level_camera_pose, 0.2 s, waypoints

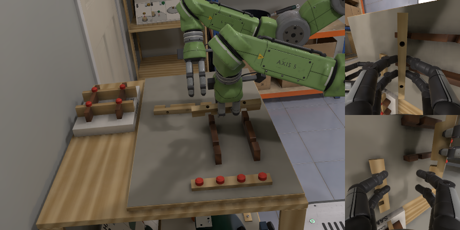R 21 506 930, -2 86 -51, -3 -51 -86, 58, tips 18 -37 146, 18 37 147, -18 37 147, -18 -37 146. L 93 493 809, 0 87 49, 1 49 -87, 9, tips 18 11 146, 18 -14 146, -18 -14 146, -18 12 146. Base. Camera 606, -6 53 85, 99 11 0
R505627483498586449497449414058t500500500i500500500m500500500r500500500 L523623452500587549501549413009t500500500i500500500m500500500r500500500 B500500500

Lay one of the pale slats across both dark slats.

R505629485499594465496465406058 L524625454500594534501534406000t500476486i500535479m500537477r500463476
